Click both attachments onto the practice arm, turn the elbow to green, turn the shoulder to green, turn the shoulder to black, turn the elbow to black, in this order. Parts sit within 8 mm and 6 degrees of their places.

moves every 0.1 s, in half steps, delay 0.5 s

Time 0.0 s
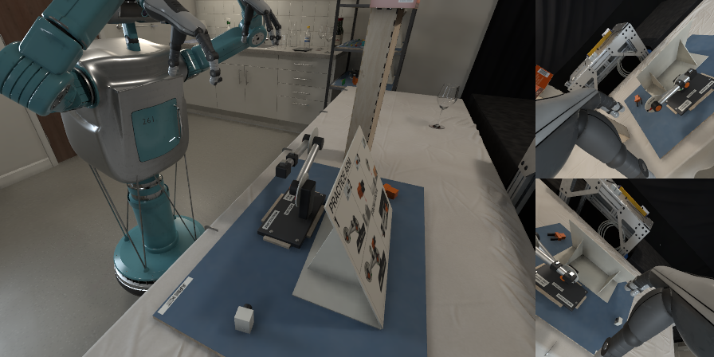C532 R462529399500600500589500454096t515488623i521606624m504606625e400527372 L493521500500600500411500546096t515512623i521394624m504394625e485519566

hold
B504500499
B515501496
B529501491
B542502487
B551502485
B557502483
B559502483
B557502483
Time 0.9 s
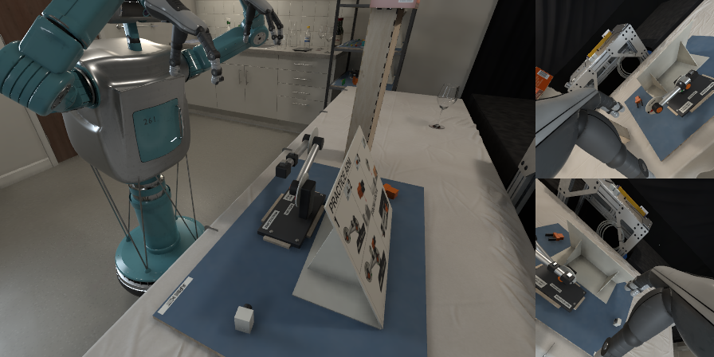C532 R464528397500600500588500453096t515488623i521606624m504606625e402527370 L497521498500600500412500547096t515512623i521394624m504394625e488519565

B551501485
B542501487
B530501491
B516501495
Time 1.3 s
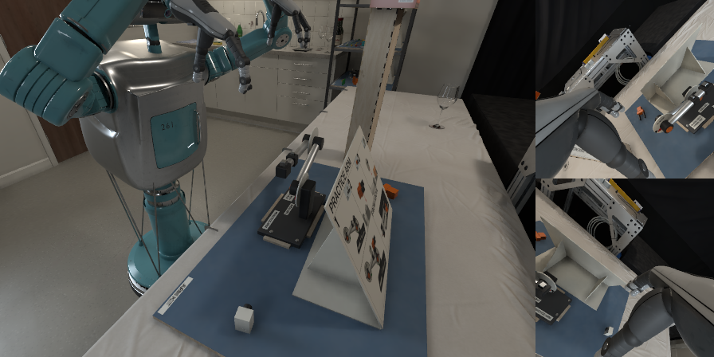C532 R481529382500600500586500449096t515488623i521606624m504606625e415527360 L518521481500600500414500551096t515512623i521394624m504394625e510519550

hold
hold
hold
hold
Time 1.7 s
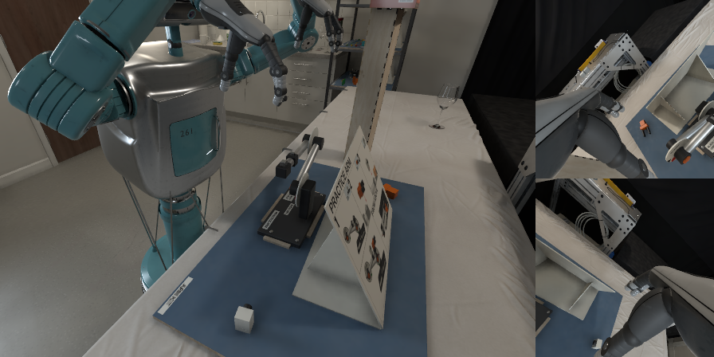C532 R495529368500600500583500445096t515488623i521606624m504606625e429527347 L536521465500600500417500555096t515512623i521394624m504394625e532519533

hold
hold
hold
R501502498 L504502500
